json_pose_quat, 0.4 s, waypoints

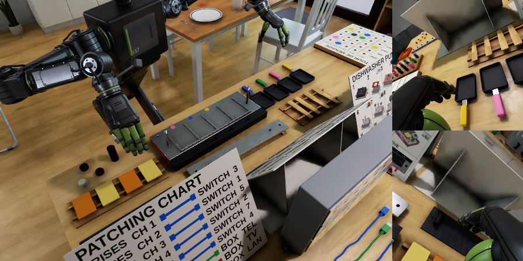R 465 -369 195, 0 0 -100, 96 -27 0, 96, tips 15 -12 123, 21 106 124, 4 106 125, -13 107 122, -28 104 102. L 463 449 139, 10 -6 -99, -99 -9 -9, 96, tips 15 12 123, 21 -106 124, 4 -106 125, -13 -107 122, -28 -104 102. Base. Camera 980 -653 767, -48 51 -71, 76 65 -5
{"right": {"position": [0.465, -0.369, 0.195], "rotation": [0.001, -0.796, -0.605, 0.000], "gripper": 0.096, "thumb": [0.015, -0.012, 0.123], "index": [0.021, 0.106, 0.124], "middle": [0.004, 0.106, 0.125], "ring": [-0.013, 0.107, 0.122], "little": [-0.028, 0.104, 0.102]}, "left": {"position": [0.463, 0.449, 0.139], "rotation": [0.012, -0.737, 0.673, -0.057], "gripper": 0.096, "thumb": [0.015, 0.012, 0.123], "index": [0.021, -0.106, 0.124], "middle": [0.004, -0.106, 0.125], "ring": [-0.013, -0.107, 0.122], "little": [-0.028, -0.104, 0.102]}, "base": [0.000, 0.000, 0.000]}

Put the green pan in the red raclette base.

{"right": {"position": [0.465, -0.370, 0.195], "rotation": [-0.002, -0.796, -0.605, -0.002]}, "left": {"position": [0.469, 0.427, 0.114], "rotation": [0.010, -0.737, 0.673, -0.056]}}
